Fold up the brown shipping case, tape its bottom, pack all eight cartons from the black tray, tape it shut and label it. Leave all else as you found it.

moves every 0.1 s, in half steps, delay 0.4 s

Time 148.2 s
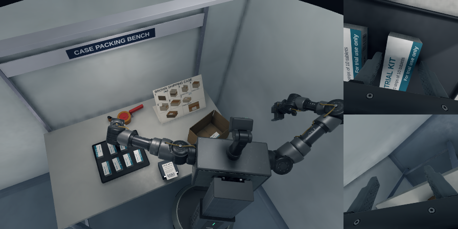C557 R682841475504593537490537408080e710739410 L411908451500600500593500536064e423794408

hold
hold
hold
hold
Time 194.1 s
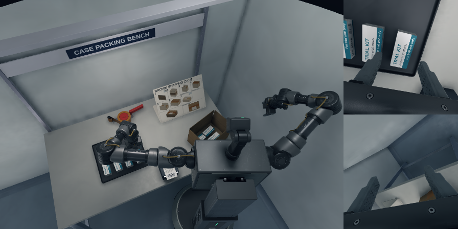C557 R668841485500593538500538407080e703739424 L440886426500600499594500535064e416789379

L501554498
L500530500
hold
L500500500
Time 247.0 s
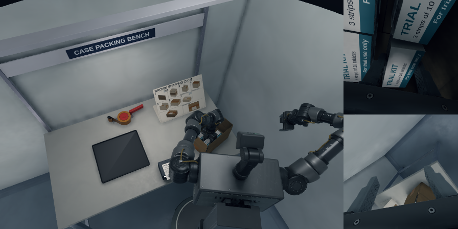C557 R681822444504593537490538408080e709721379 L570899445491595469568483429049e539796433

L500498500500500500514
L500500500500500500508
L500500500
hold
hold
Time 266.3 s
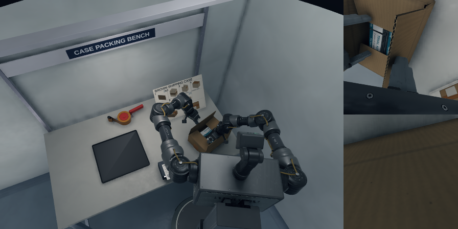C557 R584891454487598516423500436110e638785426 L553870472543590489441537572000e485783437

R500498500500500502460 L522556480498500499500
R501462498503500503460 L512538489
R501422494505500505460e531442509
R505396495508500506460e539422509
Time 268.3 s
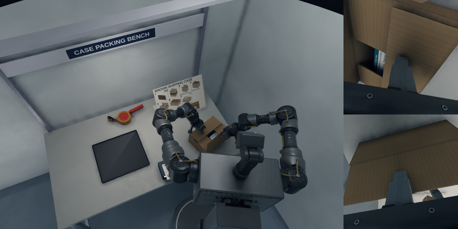C557 R594871449476593528423500436000e664773424 L562884461543589489441537571000e488794435

R493556520 L501506498
R502536510
R506520507
hold
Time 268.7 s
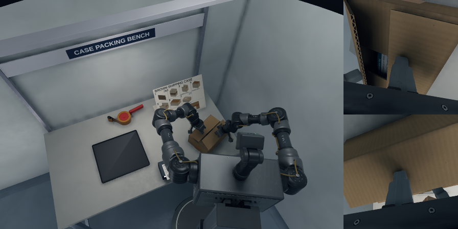C557 R585881459476593528423499436000e652781426 L562884461543589489441537571000e488794435

hold
R515476494e511472503 L496484507
R523446486e526450504 L487462515
R529424476e540434503 L481444521
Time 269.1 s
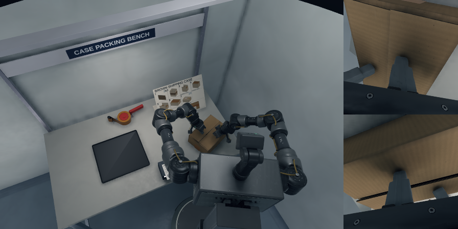C557 R585885459475593528423499436000e651785425 L562884461543589489441537571000e488794435

R528416472e537430499 L478440518
R524410471 L475436516
R519408475 L470434513
R514408480 L470434512
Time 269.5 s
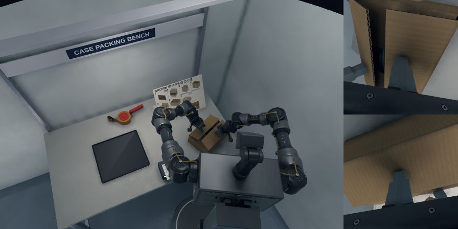C557 R588876457476593529423500436000e656776426 L560877463543589489441538571000e486789436

R509412487 L471438509e475454500
R504442493 L483462506
R503478497 L494486501
hold
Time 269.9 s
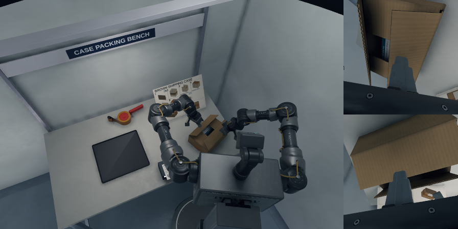C557 R592857452476593529423500436000e662762425 L555864466543589489441538571000e480781436

hold
hold
hold
hold
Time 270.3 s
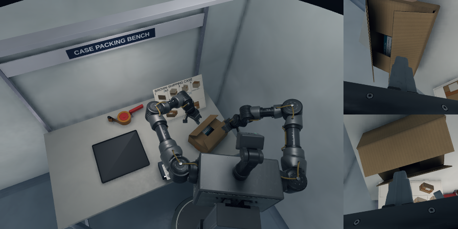C557 R593850451476593529423500436000e664757424 L552859467543589489441538571000e478777435

L500500498
hold
hold
hold
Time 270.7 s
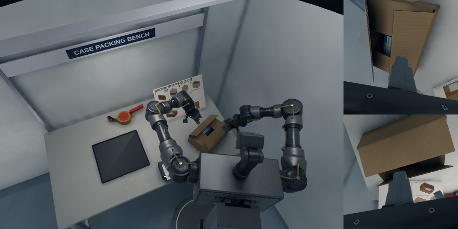C557 R593850451476593529423500436000e664757424 L552859467543589489441538571000e478777435

B498500505
B494500515
B490500526
R495496497 B486500536
L495498495 B482499545
R495498497 B478499554
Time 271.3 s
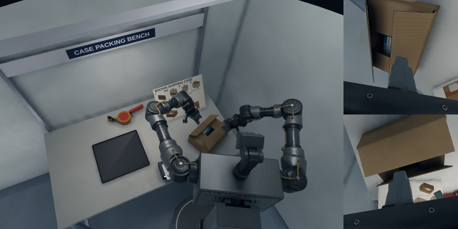C557 R592850451476593528424500435000e661757425 L551859466543589489440538571000e476777432

B476499561
L500498498 B474498566
B472498572
L498500499 B470498575
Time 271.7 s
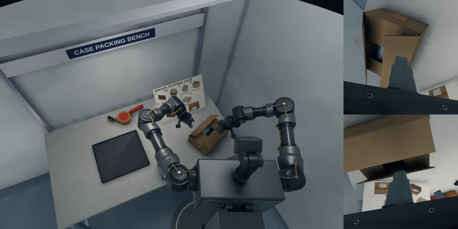C557 R578850447473593526431500428000e651757427 L536859457544589493433538564000e466777418

B470498576
B469498578
R502498500500498500500 B470498577
B471498575
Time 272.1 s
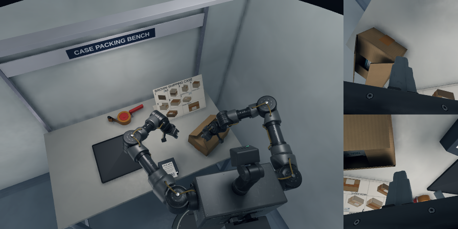C557 R552850433468593520447500415000e628757430 L509859435545589503422538549000e448777382

B472498572
B474498566
B477499558
B480499550
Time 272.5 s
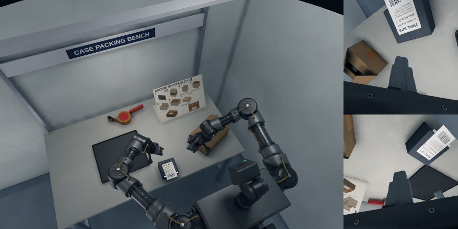C557 R524850409465593510472500404000e595757424 L482859399543589514411538527000e437777327

R503502503 L503500505 B483499544
B487499534
B491499523
R501500504500502500500 B496500512
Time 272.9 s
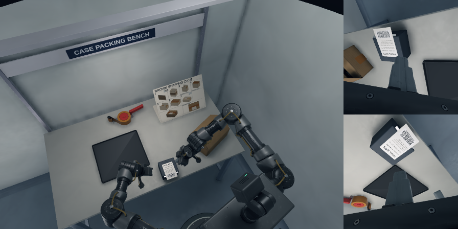C557 R510850389463593504489500401000e580757418 L470859372539589522408538511000e437777298

L501502506 B501500506
R501502506 B507500506
L501502504 B515500510
B523500516
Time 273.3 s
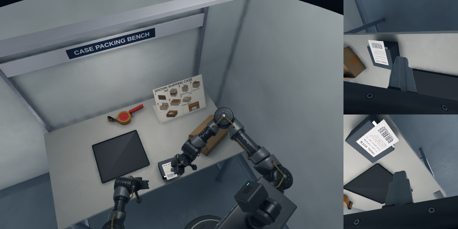C557 R503850375463593500499500400000e569757412 L465859354537589526407538501000e441777277

B531500521
R494502499 B538501526
L496502501 B544501530
B550501532
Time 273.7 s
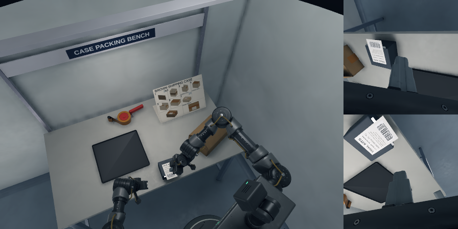C557 R499850377463593500500500400000e562757416 L462859356536590526407537500000e437777279

B554502534
L498500500 B559502538
B563502538
B565503540
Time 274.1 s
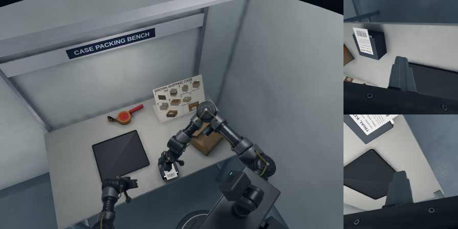C557 R482850381463593497507500400000e545757423 L446859357534589529408538493000e428777279

B567503542
B568503541
B568503540
B567503540
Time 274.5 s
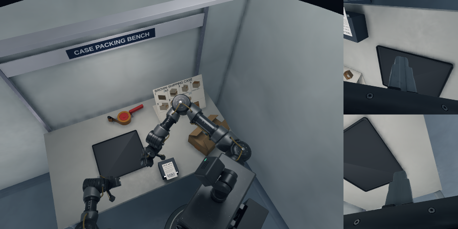C557 R449850387464593493519500402000e501757437 L416859359531589532409538482000e405777278

B565503537
B561502535
B556502533
B551502531
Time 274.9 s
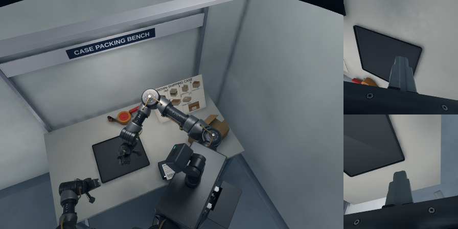C557 R414850389465593488532500405000e460757445 L385859357526589536412538471000e385777275

B547502528
B540501523
B535501519
B527501515
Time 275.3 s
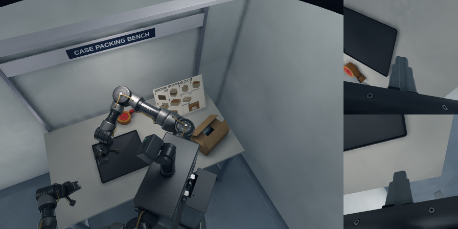C557 R387851388466593485540500409000e433757448 L361859353523589538415538462000e372777273

R504498501 L504498501 B519501511
B511501506
L506496501
hold
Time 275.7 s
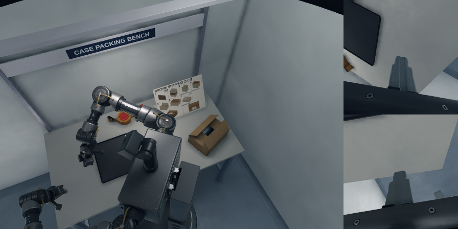C557 R364850384468593482548500412000e403757448 L342859347520589540419538456000e358777268

hold
hold
hold
hold
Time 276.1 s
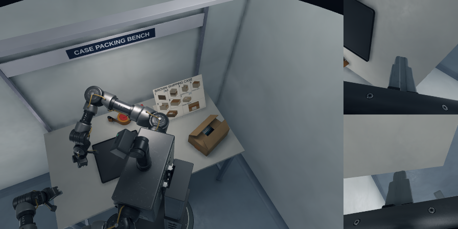C557 R360850383468593482549500413000e399757448 L338859346519589541420538454000e356777268

hold
hold
R510504524505484503540 B500500500
R518512547511470503540
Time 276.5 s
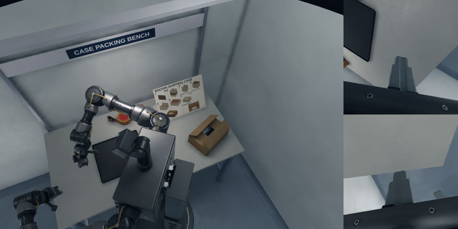C557 R360850383468593482549500413000e399757448 L338859346519589541419538454000e356777268

R521514559513464503540
R523514558513462503540
R522512554514462505540e524494539
R523514552514462505527e523494536
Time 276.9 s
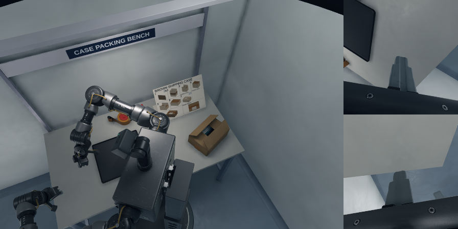C557 R361851386468593482555503417000e401757452 L338859346519589541419538454000e356777267

R521514551514462505500
R523514550513462503500
R521514552513462503500
R519512551513462503500
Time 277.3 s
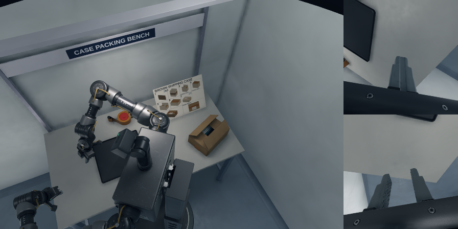C557 R365853397470594482573511433042e405756459 L338859346519589541419538454000e356777268

R522514554514462505500
R523514558512464505500e538520546
R526518566511462503500e546524553
R528520571511462503500
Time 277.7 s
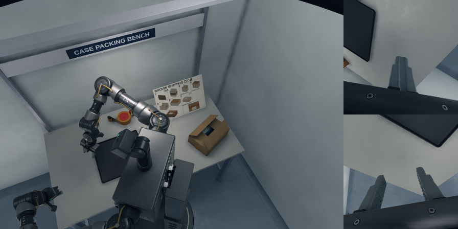C557 R370856407472595483588518457055e410756466 L338859346519589541419538454000e356777268

R528518573511462503500e554522551
R529516567511462503500e552520545
R527516561513460503500e549514540
R524514558513460503500e545514534
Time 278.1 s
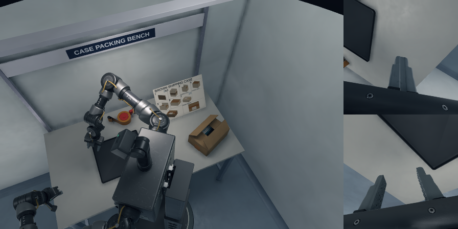C557 R375860421474595484596524488055e421760478 L338859346519589541419538454000e356777268

R522514556511462503500e545520532
R523516558511462503500
R521516559511462503500
R520518557511462503500e541518525
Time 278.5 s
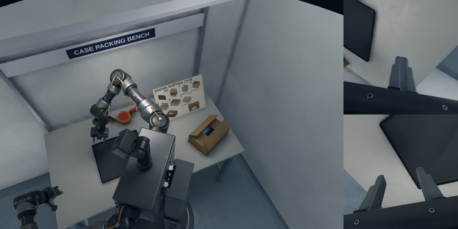C557 R380863434475596485596527513055e429763485 L338859346519589540419538454000e356777267

R520516557511462503500e543518524
R521514561511460502500
R523514558511460502500
R523516558509462502500e537510516 Le500500500
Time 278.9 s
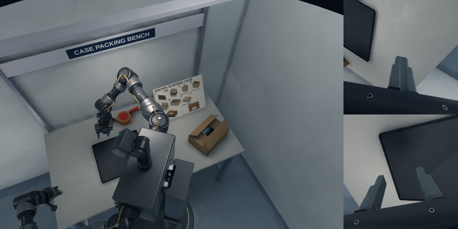C557 R384866446477596486587526541055e438765491 L338859346519589541419538454000e356777268

R520516557509462502500e539516515 Le500500500
R521516559509462502500
R521516561511460502500
R523516562511460503500
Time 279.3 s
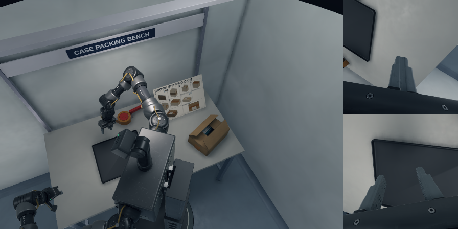C557 R389870459480597487569524568055e448768496 L338859346519589541419538454000e356777267

R527514568509460504500e540514513
R528516571509462502500
R527518569509462502500
R524516564509460502500
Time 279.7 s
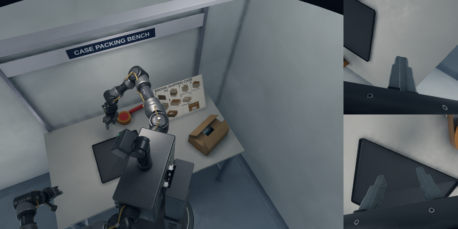C557 R393873470482598488550520584055e453770498 L338859346519589541419538454000e356777267

R522514556509460502500
R521512551509460502500e516512504
R520514547508460500500
R522514546506460501500
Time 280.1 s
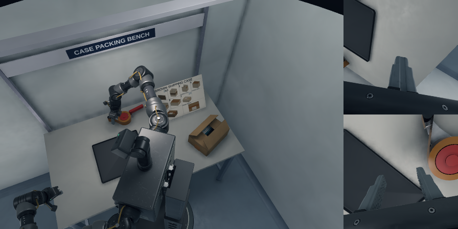C557 R399877486483598489521514597055e460772501 L338859346519589541419538454000e356777268

R521514551507460502500
R519514553507460502500e504508501
R518514555508460500500e501510498
R520514557508462500500e498510499
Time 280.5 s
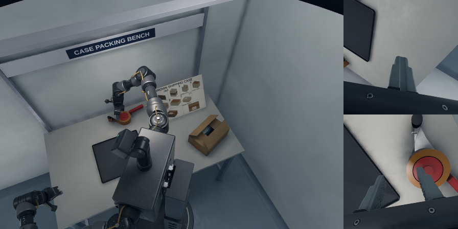C557 R403880497486598490492509599055e463773501 L338859346519589541419538454000e356777268

R520514557509462502500e502512500
R519512553507462502500e502514500
R514508534504476501500e500510500
R505502513e500504500
